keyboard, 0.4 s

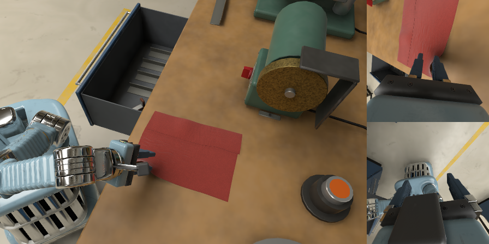R -649 633 16, 0 100 0, -89 0 -45, 94. L -64 648 294, 51 75 41, -21 57 -79, 26. Camera 1574, 4 84 54, 100 -4 0

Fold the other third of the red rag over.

L> a3 f16 s10 x26
